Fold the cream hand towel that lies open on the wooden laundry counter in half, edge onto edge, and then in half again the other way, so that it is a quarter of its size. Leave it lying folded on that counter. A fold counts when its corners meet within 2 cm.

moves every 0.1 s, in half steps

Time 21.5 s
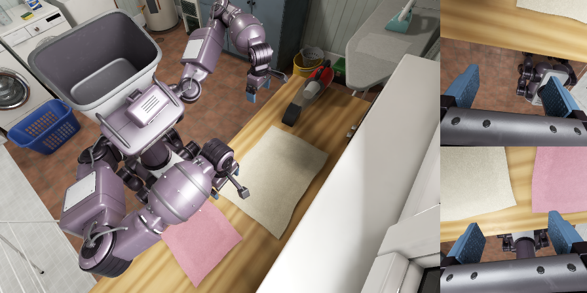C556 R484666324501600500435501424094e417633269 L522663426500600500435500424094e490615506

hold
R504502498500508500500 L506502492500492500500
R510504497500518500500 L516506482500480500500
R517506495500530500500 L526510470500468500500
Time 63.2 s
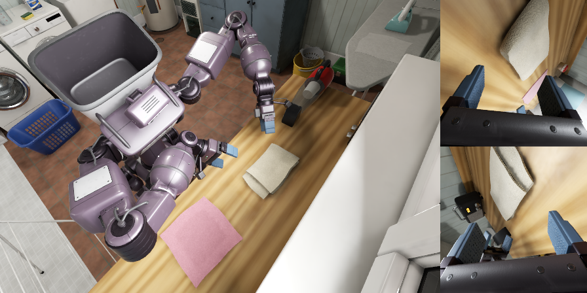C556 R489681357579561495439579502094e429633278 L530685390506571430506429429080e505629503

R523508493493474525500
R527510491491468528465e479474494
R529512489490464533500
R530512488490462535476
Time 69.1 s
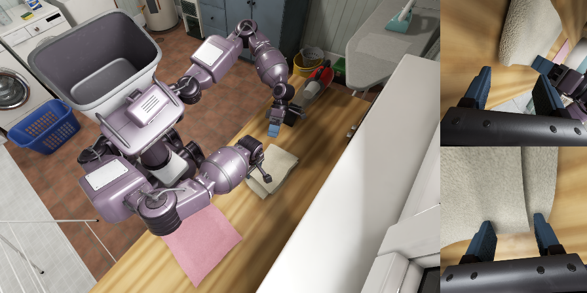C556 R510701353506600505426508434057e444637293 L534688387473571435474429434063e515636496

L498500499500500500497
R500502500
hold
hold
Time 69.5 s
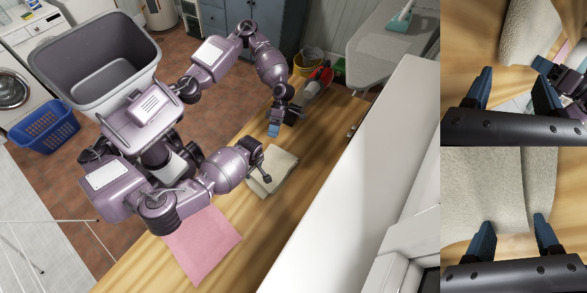C556 R510701353506600505426508434057e444637293 L534688386473571435473429434060e515636496

R500500500499500502500
R500504500498500503500
R500506500
hold
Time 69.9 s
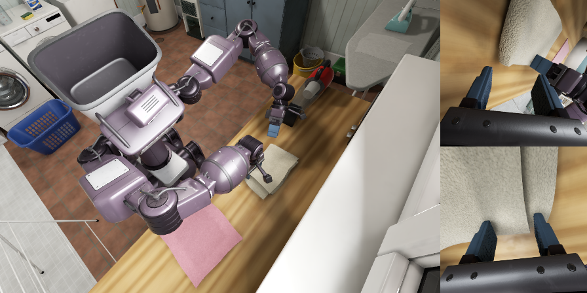C556 R510702353505600504426506434057e445637294 L534688386473571435473429434060e515636496

R502502501500500500497
R503502505
R507502508
R509500507499500502497
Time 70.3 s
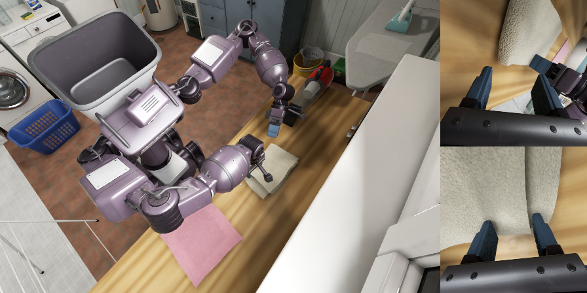C556 R511702354505600504425506434051e445638295 L534688386473571435473429434060e515636496

R509500507
R509500507500500500497
R509500507
R508502509500500500497
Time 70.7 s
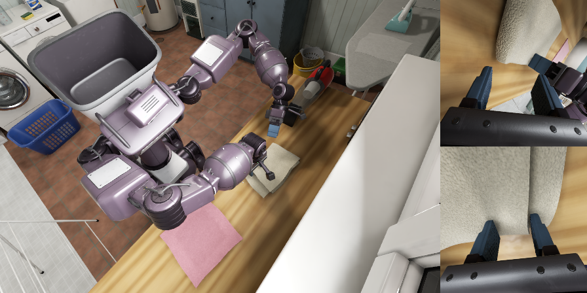C556 R512702356504600504425506434047e447638297 L534688386473571435473429434060e515636496

R508502509
R508500506500500500497
R506500505
R503502502500500500497
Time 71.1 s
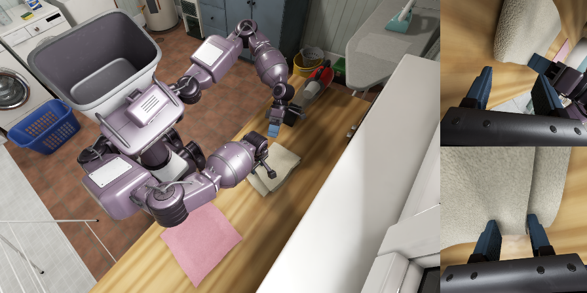C556 R514702357504600504425506434039e448638299 L534688386473571435473429434060e515636496

hold
R500502500500500500497
hold
R500502500500500500497
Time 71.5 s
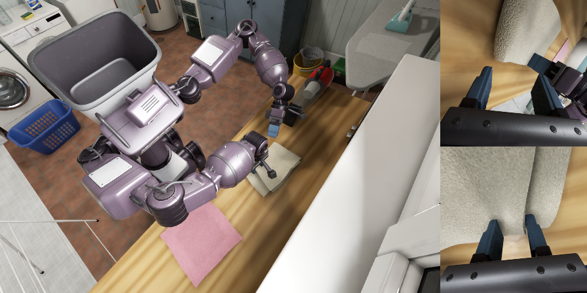C556 R514702357505600503425506434034e448638299 L534688386473571435473429434060e515636496

R500504500
R500502500502500501497
hold
R500502500500500500497
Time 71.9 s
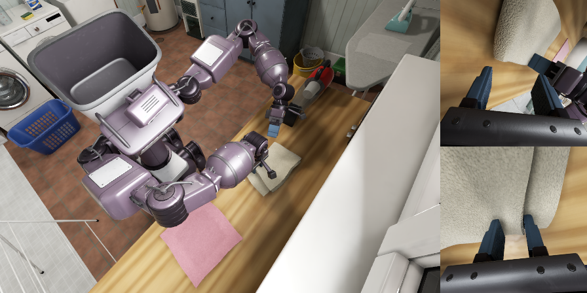C556 R514702357504600504425506434029e448639299 L534688386473571435473429434060e515636496

hold
R502502501500500500497
hold
R500502500500500500497
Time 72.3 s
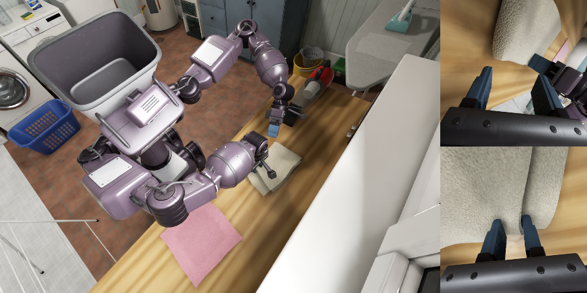C556 R514702357504600504425506434027e448639299 L534688386473571435473429434060e515636496

hold
R500502500500500500497
hold
R502502501500500500497
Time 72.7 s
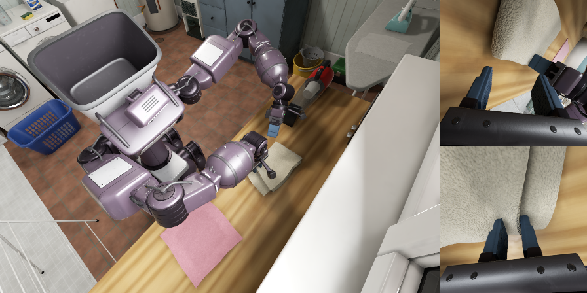C556 R514702357505600503425506434020e448638299 L534688386473571435473429434060e515636496

hold
R500502500502498501497
hold
R500502500500500500497
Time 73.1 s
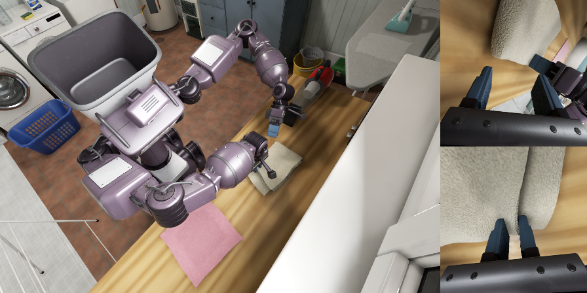C556 R514702357504600504426506434017e448639299 L534688386473571435473429434060e515636496

R502502501
R502504501500500500497
hold
R500502500500500500497
